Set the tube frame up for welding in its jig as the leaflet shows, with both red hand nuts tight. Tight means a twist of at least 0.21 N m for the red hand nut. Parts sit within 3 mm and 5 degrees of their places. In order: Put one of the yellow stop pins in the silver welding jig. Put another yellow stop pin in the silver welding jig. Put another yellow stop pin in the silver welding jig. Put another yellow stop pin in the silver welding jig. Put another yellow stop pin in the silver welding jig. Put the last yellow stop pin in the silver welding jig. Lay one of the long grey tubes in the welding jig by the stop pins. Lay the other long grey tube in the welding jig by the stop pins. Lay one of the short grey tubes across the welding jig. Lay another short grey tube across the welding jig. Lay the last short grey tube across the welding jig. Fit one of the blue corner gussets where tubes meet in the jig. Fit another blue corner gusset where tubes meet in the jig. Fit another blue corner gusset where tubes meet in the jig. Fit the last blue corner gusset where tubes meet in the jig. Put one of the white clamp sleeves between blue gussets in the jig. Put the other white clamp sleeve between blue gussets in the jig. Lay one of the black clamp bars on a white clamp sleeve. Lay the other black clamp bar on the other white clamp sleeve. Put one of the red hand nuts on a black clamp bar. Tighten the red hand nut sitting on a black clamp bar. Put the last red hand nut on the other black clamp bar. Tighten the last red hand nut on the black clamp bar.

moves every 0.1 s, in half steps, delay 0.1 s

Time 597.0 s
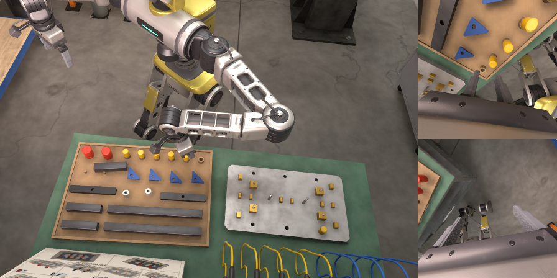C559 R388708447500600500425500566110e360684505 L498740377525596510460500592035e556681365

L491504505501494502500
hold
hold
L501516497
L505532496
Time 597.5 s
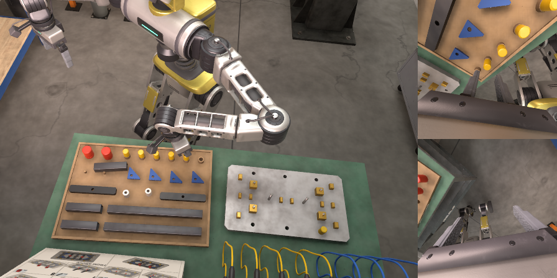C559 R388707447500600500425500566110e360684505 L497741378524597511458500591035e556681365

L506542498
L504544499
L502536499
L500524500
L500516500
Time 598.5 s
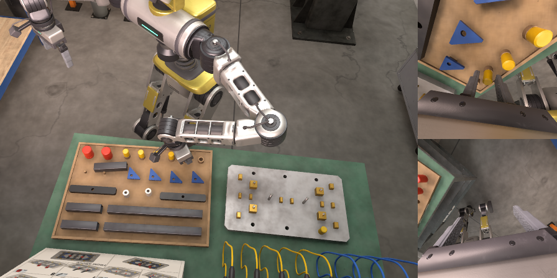C559 R388707447500600500425500566110e360684505 L498753378524597511458500591032e555684365

hold
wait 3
L500480500
L501458497
L512436490
L526424482500504500500
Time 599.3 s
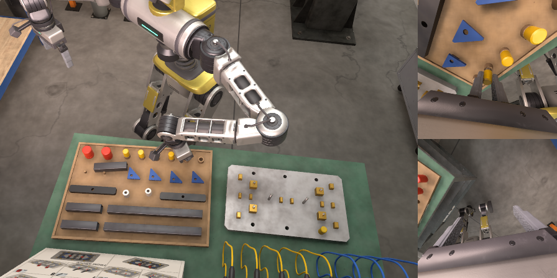C559 R388707447500600500425500566110e360684505 L498749377523597511458500591019e556683365

L545436469500518500500
L560458458499530498500
L576478449499536498500
L585488444500538500500
L592496446500538500500
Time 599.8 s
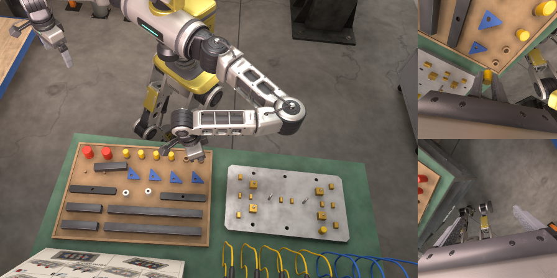C559 R388707447500600500425500566110e360684505 L513735367525597506479500598019e572681379

L597498453499536498500
L600500465e551510578
L603502474499498498500e545512578
L605504486500480500500e541496577
Re500498500 L606502499500470500500e532474578
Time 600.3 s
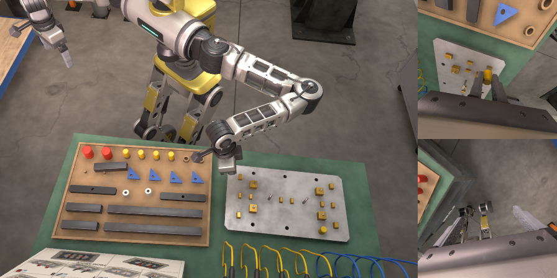C559 R388707447500600500425500566110e360684505 L537734357526597501496500600019e584683395

L607498509499466498500e525470574
L608496511499466498500e520468571
L610498512500466500500e514472567
L612498511500468500500e509482558
L612498511499478498500e508496552
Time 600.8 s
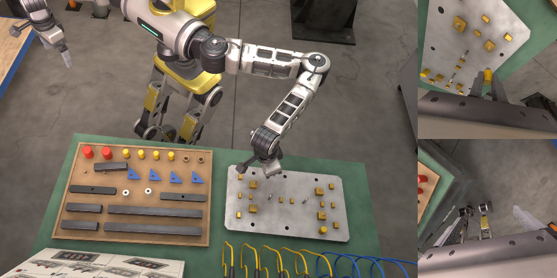C559 R388707447500600500425500566110e360684505 L566734358524597509467499594019e591676414

L609500508499490498500
L611500506
L608504504
L602514504
L591528503499502498500e501512510
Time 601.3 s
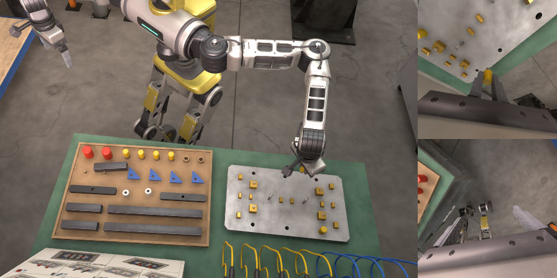C559 R388708447500600500425500566110e360684505 L596735360523597512457500590019e592674425

L566546503
L537556499500502500500
L516546497
L503530497
L499518498
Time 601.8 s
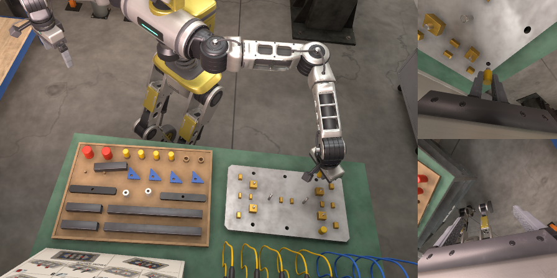C559 R388707447500600500425500566110e360684505 L612747361524597511458500591019e592678424

L499514498
L500508500
hold
hold
hold
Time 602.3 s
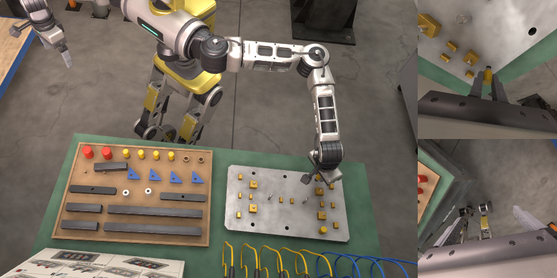C559 R388707447500600500425500566110e360684505 L612749360524597511458500591019e592678424

L498502501
L498506501
L500508500
L500508500
L500508500e501512502
L500508500e500510506
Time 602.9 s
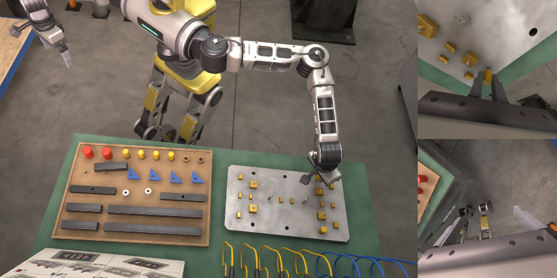C559 R388707447500600500425500566110e360684505 L612751361524597511458500591019e592679423

L500508500
L497510499
L497510499
L497510499498500501500
L497508499
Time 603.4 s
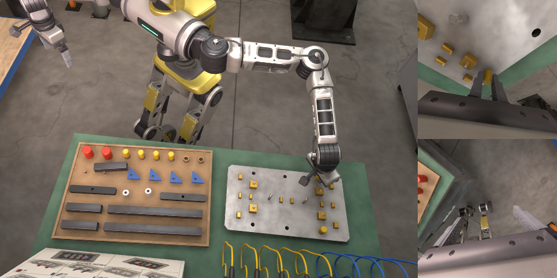C559 R388707447500600500425500566110e360684505 L612753361524596511458500591019e592680423

L497506499
L497506499
hold
hold
L500500500500500500500
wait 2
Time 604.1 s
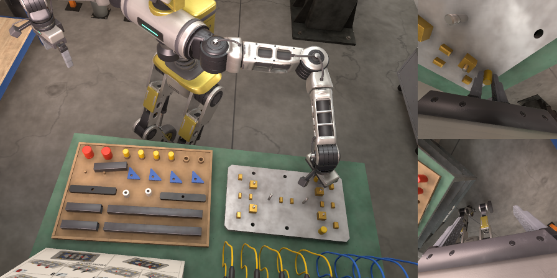C559 R388707447500600500425500566110e360684505 L612754361524596511458500591019e592680423

hold
L500500500500500500515
L500500500500500500510
hold
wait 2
L500486500
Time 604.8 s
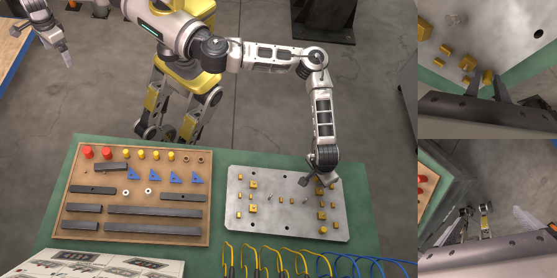C559 R388707447500600500425500566110e360684505 L612754361524596511458500591029e592680423

L496466499
L483446499
L466436498500498500500e500482513
L438448496501494502500e499488504
L412470494501488502500e499494490
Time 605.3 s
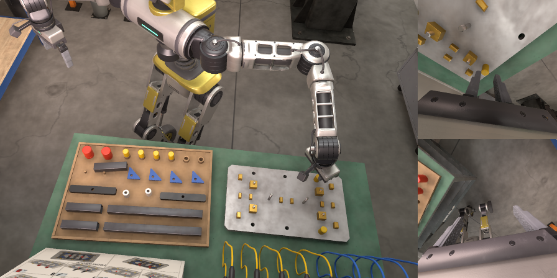C559 R388707447500600500425500566110e360684505 L606743360524596511457501590029e592677425

L397486492500488500500e499498482
L394494495500490500500e498502473
L391500498e497504470
L389502501501504502500e495504462
L387502501503510501500e496510459
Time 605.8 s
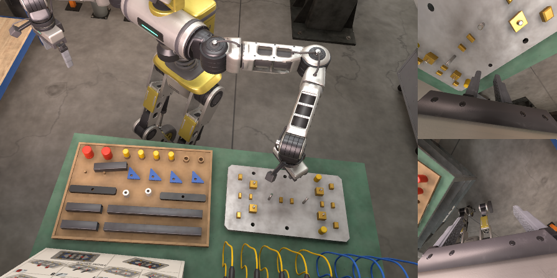C559 R388708447500600500425500566110e360684505 L578740359523597512451501587029e591676420

L387498499500512500500
L389500505500510500500
L392500508501508502500
L392500508501508502500
L389502507501508502500
